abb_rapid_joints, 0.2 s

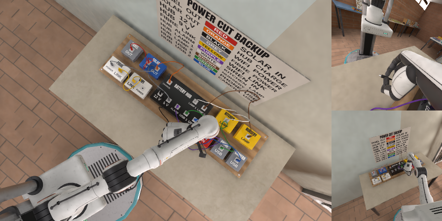R joints 2 63 50 -116 -139 89, 616 -15 64, -19 -17 -97, -83 56 6, 0, tips 25 52 154, 26 78 157, 10 63 91, -15 60 81, -31 59 74. Torso joints 487. Base. Camera 592 -3 1277, 7 13 -99, 86 -51 0
MoveAbsJ [2.3,62.6,50.3,-116.1,-139.3,89.1], vmax, fine, tool0;
g_MoveTo 0.0;
Set_thumb [24.8,52.2,154.4];
Set_index [26.3,78.2,156.7];
Set_middle [9.6,63.0,91.5];
Set_ring [-14.7,60.3,81.5];
Set_little [-31.0,58.7,73.8];
Set_torso [487.2];
Set_base [0.0,0.0,0.0];

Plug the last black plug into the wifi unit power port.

MoveAbsJ [4.0,58.1,54.1,-113.9,-136.3,84.7], vmax, fine, tool0;
Set_thumb [24.5,55.8,153.0];
Set_index [26.1,75.1,155.1];
Set_middle [9.5,63.0,92.2];
Set_ring [-15.0,60.5,81.3];
Set_little [-29.8,58.8,74.5];
Set_base [-0.2,-0.1,0.0];
